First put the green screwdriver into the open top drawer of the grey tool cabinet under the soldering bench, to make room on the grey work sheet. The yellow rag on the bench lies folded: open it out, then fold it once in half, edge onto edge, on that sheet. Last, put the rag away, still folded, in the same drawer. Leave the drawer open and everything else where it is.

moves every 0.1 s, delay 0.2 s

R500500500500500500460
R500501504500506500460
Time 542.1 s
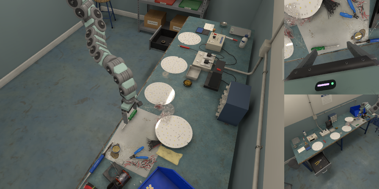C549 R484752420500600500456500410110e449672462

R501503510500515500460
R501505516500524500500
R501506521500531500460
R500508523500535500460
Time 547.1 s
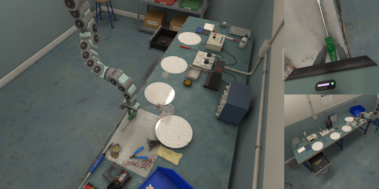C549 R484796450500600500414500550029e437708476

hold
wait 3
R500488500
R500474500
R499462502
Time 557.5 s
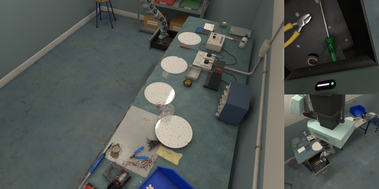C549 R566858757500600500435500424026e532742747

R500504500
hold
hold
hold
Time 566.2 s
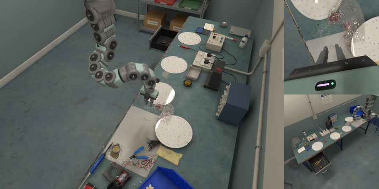C549 R511766446500600500588500453027e456695435

B503465491
B503469492
B503473493
B502477494
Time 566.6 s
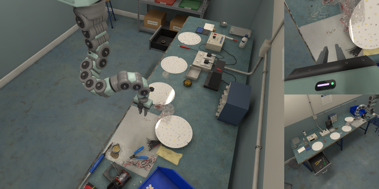C549 R502766429500600500587500451027e447695420

B501481495
B501485497
B501489498
B501493498
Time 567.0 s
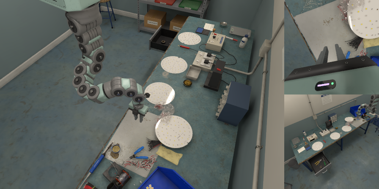C549 R496766419500600500586500449027e441695412

hold
hold
hold
hold
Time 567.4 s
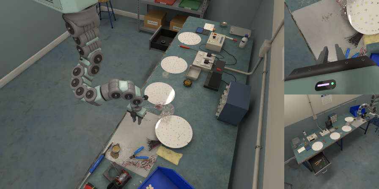C549 R494766416500600500586500449027e440695411

R511504491500500500485
R523509482
R533511474
R538513471
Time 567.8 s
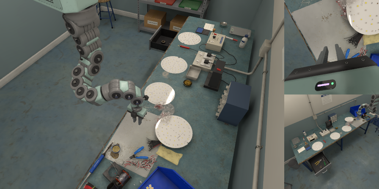C549 R497767414500600500586500449027e445695409

R542514467
R542515467
R541514467498499499500
R538513469
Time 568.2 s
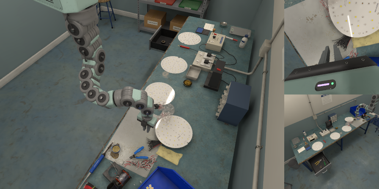C549 R514773401499600502586501449012e463697406

R532510475
R522508482
R511504491
hold
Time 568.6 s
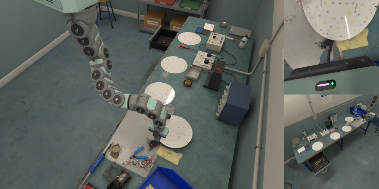C549 R529779390499600502586502449012e479698408

hold
hold
hold
hold
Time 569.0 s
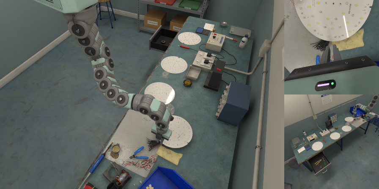C549 R530779388500600500586500449012e480698408

R500501500
hold
hold
hold
R503512494501500501500
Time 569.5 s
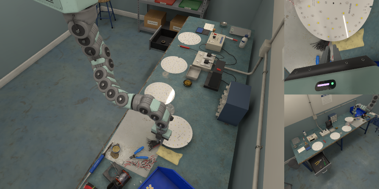C549 R530779388500600500586500449012e480698408

R505524489502500503500
R507527489502500504500
R505524490502500504500
R503521494
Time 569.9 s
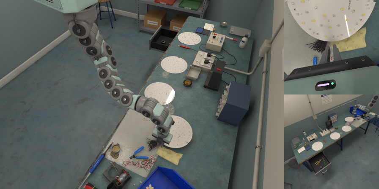C549 R532788385496600503586505449012e490700411

R502516497
R499515498
R501513500
R501508500
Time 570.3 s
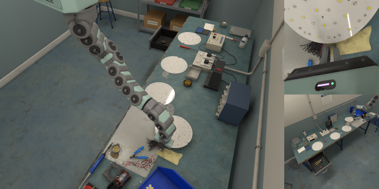C549 R532796383494600504586507450012e499700413

hold
hold
R502503500
R503502499499500500503
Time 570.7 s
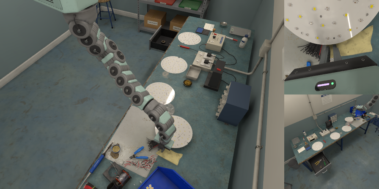C549 R532797383494600504586507449013e500700414

R506502498
R507502498500500499507
R507502498
R506501497500500500506
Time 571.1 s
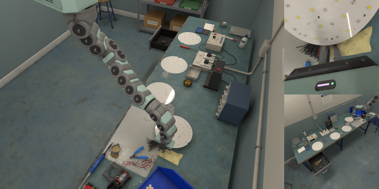C549 R535797382494600503586507449019e504698414

R505501495
R503501493500499500503
R500501491
R499501491
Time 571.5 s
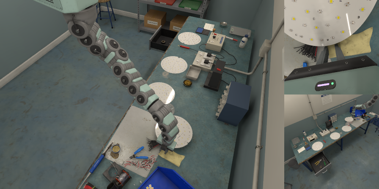C549 R536797380494600504586507450027e508696412

R498501494
hold
hold
R498504502498501496500e486507511
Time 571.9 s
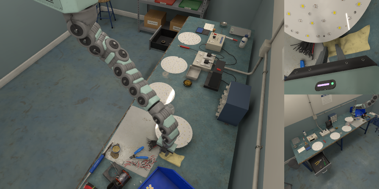C549 R536797377494600504586507450028e508695409

R499505501495501491500
R501503500495500492500
R503502498
R505502496
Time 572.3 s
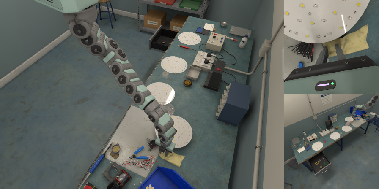C549 R537797377503600499586497449028e500699414

R508502495
R509502495
R511502495
R508499497
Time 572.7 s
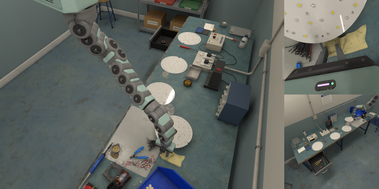C549 R539797376503600499586497449028e504697412

R503495499
R496493502499500499504e493499506
R490493506
R490494506
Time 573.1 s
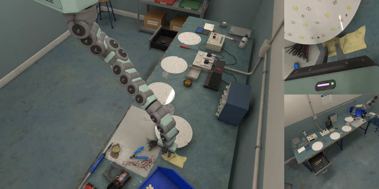C549 R540795375504600498586496449028e504696413

hold
hold
hold
hold
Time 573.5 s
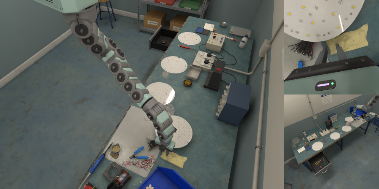C549 R538794377504600498586495449032e500696415

hold
R500504503
R499508506
R499510505
R500509501499500500491
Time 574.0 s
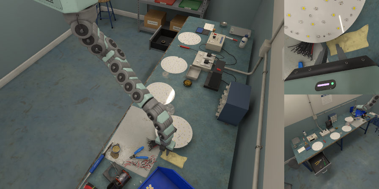C549 R537796378504600498586495449032e500697416

R503505499
R504503499500500499482
R505502497
R503502498500500500490
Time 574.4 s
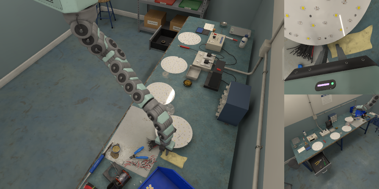C549 R538798378504600497586495449021e501698416

R502502499500500500494
R502502499500500500495
R503502498
R504502498
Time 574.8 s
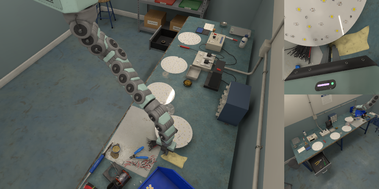C549 R540798377505600497586495449005e503697415

hold
hold
hold
R501489499
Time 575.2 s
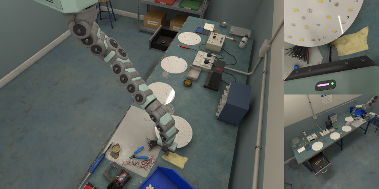C549 R541798376505600497586495449004e504697414

R504475497e500487500
R506465495e502480500
R507459496e501477500
R504455498e498476500
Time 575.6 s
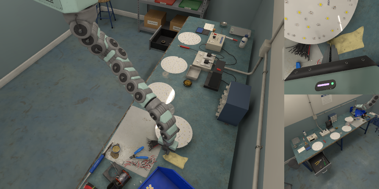C549 R542788375505600497586494449003e504692414

R503451498e491478496
R501450500e480484488
R498452501e475490479
R493460509e472493478
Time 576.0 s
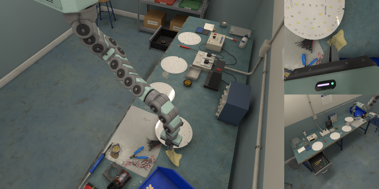C549 R544768374505600496586494449003e499683412

R489469516
R486477523502499501500
R482486530
R477494538503499502500
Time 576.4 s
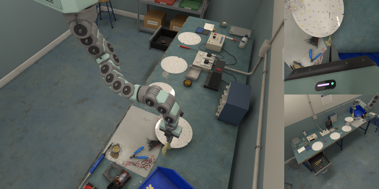C549 R540753380505600496586494450003e487680405

R472501542
R474501542503498502500
R473502543503498502500e479519502
R474501544503499502500
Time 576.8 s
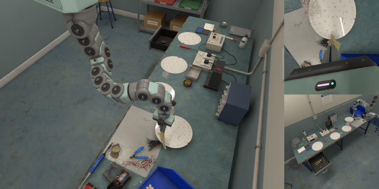C549 R530752397503600497587496452003e473680403

R475502544503499501500
R473510543503499502500
R474521536e482513511
R478531526
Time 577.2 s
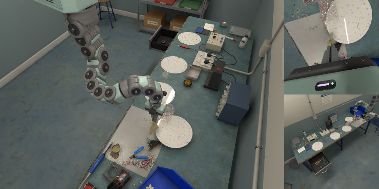C549 R518754416501600498588498453003e465687407

R480531517501500500500e479519512
R481525514500500498500e477517511
R480520511499500497500e472511509
R478519510499500496500e468512511
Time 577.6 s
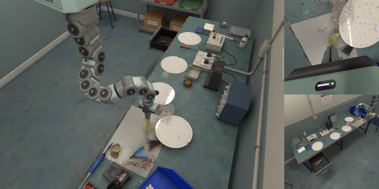C549 R510766425502600499588498453003e456694412

R479518511499500496500e467516516
R480519511499500496500e468514516
R480519510499500496500e468514517
R480519509498500496500e467514520
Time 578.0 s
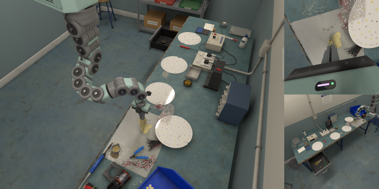C549 R501774429507600496588492453003e442700418

R480519510498500496500e467516524
R480520510499499496500e467515524
R481520510499500496500e467514525
R481520509498500496500e468513526
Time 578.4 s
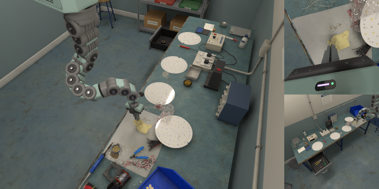C549 R492783433513599494588486454003e428707427

R481520509498500496500
R481520509498500496500e471505518
R483518508498500496500e473508520
R484516508499500496500e477507516
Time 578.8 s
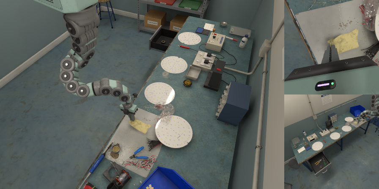C549 R484792437518598491586479454003e416711437

R490511505e484503510
hold
hold
hold
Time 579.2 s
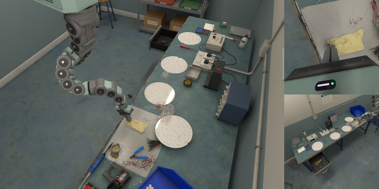C549 R479796440522597490586476455003e409713441

R499500499500500500516
hold
R500500500
hold
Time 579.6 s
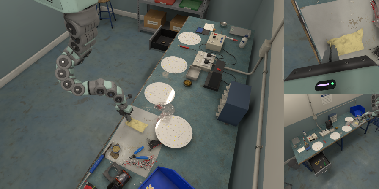C549 R479796439522597490586476455003e409713441

hold
hold
hold
R495499502504500509500
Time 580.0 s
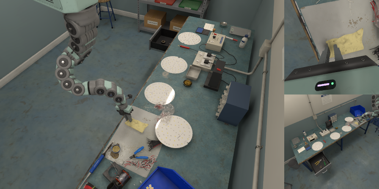C549 R479796439522597490586476455019e409713441

R488496505510500521500
R493486506509500519500e539498478
R499478506e525481473
R504478504501506503505e519474473
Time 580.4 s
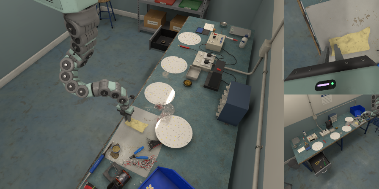C549 R477793441503600499588497453019e420713436

R517481503501520501500e524488483
R529483504501531501500e531502493
R534483504501535501500e539504493
R536483502500532500500e540498490
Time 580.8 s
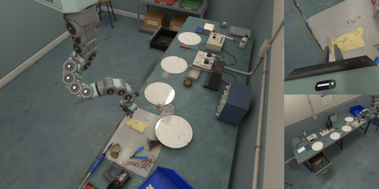C549 R483785442500600500573500432019e430707429

R528487502500525500500e533496491
R518492502500516500500e521496494
R507497501500508500500e510498497
Re502499499
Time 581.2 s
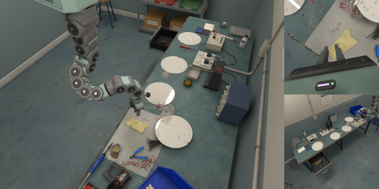C549 R495779443500600500543500410024e443706425

R499500500
hold
hold
R500506497500511500500e501499497
R501511495500523500500e503497493
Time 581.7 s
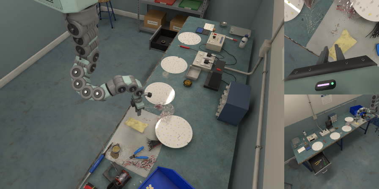C549 R495779443500600500541500409024e444706425

R502515494500533500500e501501495
R501518493500539500500e500504497
R502519493500542500500e499510502
R502517492499540500500e498507501
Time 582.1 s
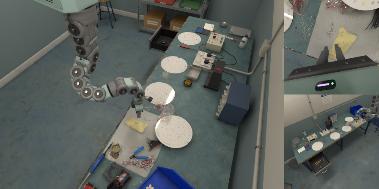C549 R496784441500600500504500400024e445706423

R501512496499531499500e498505501
R500509497499521499500
R501510498500511499500
R501512498
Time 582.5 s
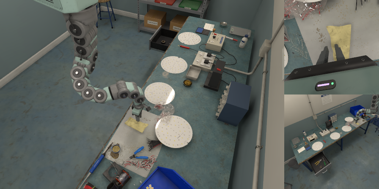C549 R496791439500600500453500411024e444710424

R501513498
R501512500500500500500
R500507500
hold
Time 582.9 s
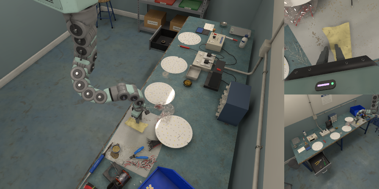C549 R497797438500600500448500415024e444713425

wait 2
R499502499500500500494
R498502498500500500488
R497502497
R496502496500500500484
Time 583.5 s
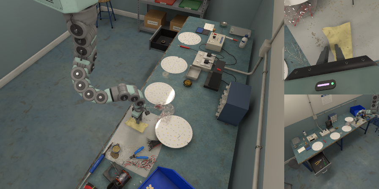C549 R497797438500600500448500415024e444713425

R496502496
R497502497501499500481
R498502498
R498502497500500500500
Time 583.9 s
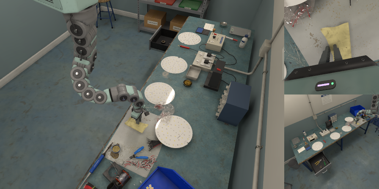C549 R496797436500600500448500415006e443712424

hold
R498502498
R498502499
hold
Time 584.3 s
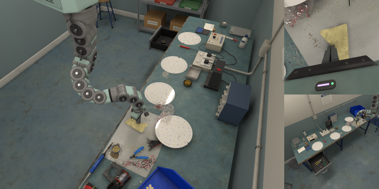C549 R495797436500600500448500414002e443712423

R498500499501500499500
R497492497507500495500
R496484495515500491500e470487484
R494479490520500489500
R492479487519500488500e462495489
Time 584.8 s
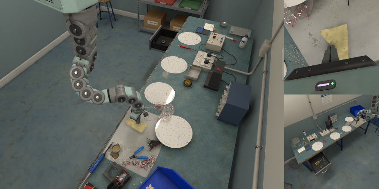C549 R494795435504600507448508415002e436709420

R495486491512500491500e475502497
hold
hold
hold
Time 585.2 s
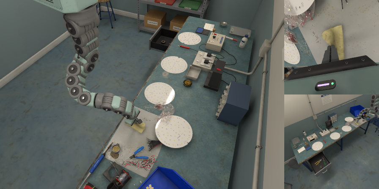C549 R492788431518594528451533419002e425708417

hold
hold
hold
hold
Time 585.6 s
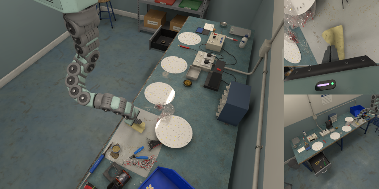C549 R492788431517594528451533419002e426708417

hold
hold
hold
hold
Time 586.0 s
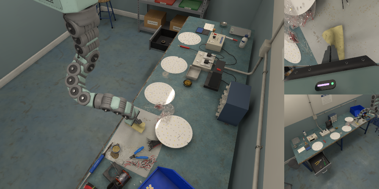C549 R492788431517594528451533419002e426708417

hold
R493495491508501496500e488506499
R487490482516502491500
R483490476518503488500
R484494476516503489500
R484499476511502493500
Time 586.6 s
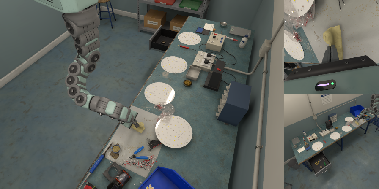C549 R488784425529585545454553429002e418711416

R483505477506502497500
R484512477502502499500
R484518479500502500500
R489520485
